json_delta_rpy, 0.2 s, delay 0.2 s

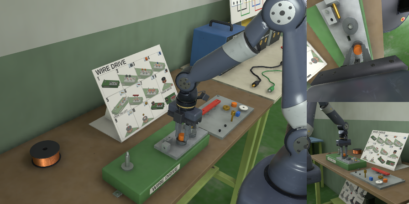R 422 90 97, 0 -1 -100, -100 -3 0, 25. Base. Camera -40 824 719, 55 -67 -49, -76 -65 4

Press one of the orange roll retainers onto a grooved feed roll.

{"arm": {"position": {"x": 0.0, "y": 0.0, "z": 1.0}, "grip": 0.36}}
